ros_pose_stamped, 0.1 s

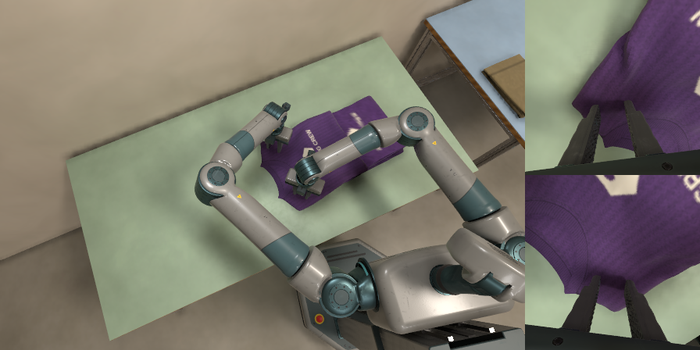R 431 225 47, 0 0 -100, -56 -83 0, 37. L 645 290 47, 0 0 -100, -56 -83 0, 37. Base. Camera 118 401 1234, 33 -3 -94, -19 -98 -3
right_pose: {position: {x: 0.4308, y: 0.2253, z: 0.0469}, orientation: {x: 0.956, y: -0.294, z: -0.001, w: 0.001}}
right_gripper: {position: 0.0370}
left_pose: {position: {x: 0.6449, y: 0.2900, z: 0.0467}, orientation: {x: 0.955, y: -0.295, z: 0.000, w: 0.001}}
left_gripper: {position: 0.0370}
base: {forward: 0.0000, left: 0.0000, turn_left: 0.000}

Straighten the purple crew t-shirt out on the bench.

right_pose: {position: {x: 0.4300, y: 0.2222, z: 0.0459}, orientation: {x: 0.915, y: -0.404, z: -0.001, w: 0.002}}
right_gripper: {position: 0.0410}
left_pose: {position: {x: 0.6478, y: 0.2885, z: 0.0454}, orientation: {x: 0.914, y: -0.406, z: 0.000, w: 0.002}}
left_gripper: {position: 0.0410}
